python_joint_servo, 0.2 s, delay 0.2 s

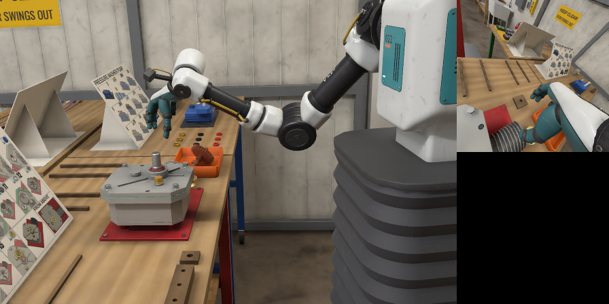R joints 26 26 95 -7 -91 57, 526 -468 1077, 17 -1 -98, 47 -88 9, 69, tips 15 5 125, 24 88 125, 6 90 125, -10 40 66, -21 39 59. Torso joints 462. Base. Camera 444 833 1442, -8 -94 -32, -99 10 -4
arm.servo_j([0.455, 0.447, 1.657, -0.120, -1.596, 0.991])
arm.gripper.move(0.069)
arm.move_thumb(0.015, 0.005, 0.125)
arm.move_index(0.024, 0.088, 0.125)
arm.move_middle(0.006, 0.090, 0.125)
arm.move_ring(-0.010, 0.040, 0.066)
arm.move_little(-0.021, 0.039, 0.059)
torso.move(0.462)
base.move(0.000, 0.000, 0.000)

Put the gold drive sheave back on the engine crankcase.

arm.servo_j([0.138, 0.818, 1.732, 0.374, -1.353, 0.800])
arm.gripper.move(0.070)
arm.move_thumb(0.015, 0.004, 0.125)
arm.move_index(0.024, 0.090, 0.125)
arm.move_middle(0.006, 0.089, 0.125)
arm.move_little(-0.022, 0.040, 0.059)
